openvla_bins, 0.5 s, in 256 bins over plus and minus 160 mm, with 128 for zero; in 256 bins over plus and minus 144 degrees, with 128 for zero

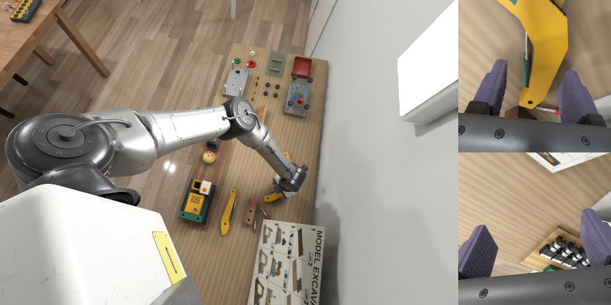R 30 555 565, -1 38 93, 50 80 -32, 94. L 224 155 885, 0 37 93, 49 81 -32, 58. Base. Head 61 69. Camera 937, 0 -36 -93

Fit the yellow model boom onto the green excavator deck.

128 128 128 128 128 128 255 130 133 128 128 129 130 156 128 128 128 128 128
